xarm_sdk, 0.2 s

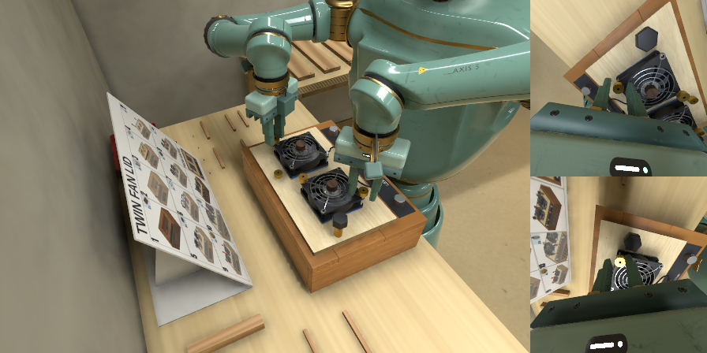R 442 -130 171, 0 0 -100, -99 -12 0, 24. L 435 101 165, 0 0 -100, 36 -93 0, 28. Base. Camera 843 323 660, -44 -55 -71, -74 67 -6
right.set_servo_cartesian([441.9, -129.7, 170.8, 180.0, -0.1, -83.2])
right.set_gripper_position(182)
left.set_servo_cartesian([434.9, 100.6, 164.8, -179.8, -0.1, 21.1])
left.set_gripper_position(213)
base.move(0.0, 0.0, 0.0)

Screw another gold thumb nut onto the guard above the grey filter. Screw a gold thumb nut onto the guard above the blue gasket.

right.set_servo_cartesian([441.6, -129.8, 163.3, 179.9, -0.1, -83.4])
left.set_servo_cartesian([435.4, 101.7, 164.2, -180.2, 0.1, 34.1])
base.move(0.1, 0.0, 0.0)
